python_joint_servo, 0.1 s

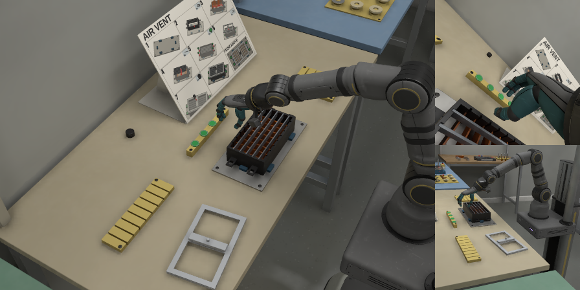R joints -5 15 -4 104 -18 14 23, 588 14 955, 19 -1 -98, 98 -9 19, 35, tips 12 16 104, 20 63 105, 5 63 105. Torso joints 474. Base. Camera 76 924 1922, 36 -60 -71, -86 -50 -2
arm.servo_j([-0.090, 0.259, -0.064, 1.817, -0.306, 0.241, 0.393])
arm.gripper.move(0.035)
arm.move_thumb(0.012, 0.016, 0.104)
arm.move_index(0.020, 0.063, 0.105)
arm.move_middle(0.005, 0.063, 0.105)
torso.move(0.474)
base.move(0.000, 0.000, 0.000)

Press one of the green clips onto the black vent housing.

arm.servo_j([-0.052, 0.527, 0.086, 1.394, -0.285, 0.511, 0.334])
arm.move_middle(0.005, 0.064, 0.105)
